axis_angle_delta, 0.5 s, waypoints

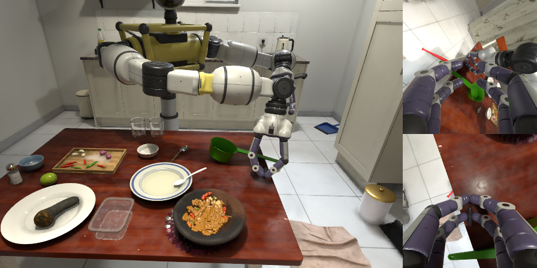R 889 -106 35, 17 -29 -94, -86 -51 0, 0, tips 30 -12 234, 29 11 234, -29 17 234, -29 -19 234. L 770 150 218, 54 -67 -51, -2 -62 79, 40, tips 29 32 234, 29 -33 235, -29 -33 234, -29 33 234. Camera 1334 -826 604, -68 58 -45, 64 77 1

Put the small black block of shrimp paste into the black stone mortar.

right position: 0.2 -0.9 3.1; rotation: -0.75 -0.65 -0.12 0.1; thumb: 0.0 0.1 0.0; index: 0.0 -0.2 -0.1; middle: 0.0 -0.4 -0.1; ring: 0.0 0.5 -0.1
left position: 0.0 0.0 0.0; thumb: 0.0 0.0 0.0; index: 0.0 0.0 0.0; middle: 0.0 0.0 0.0; ring: 0.0 0.0 0.0
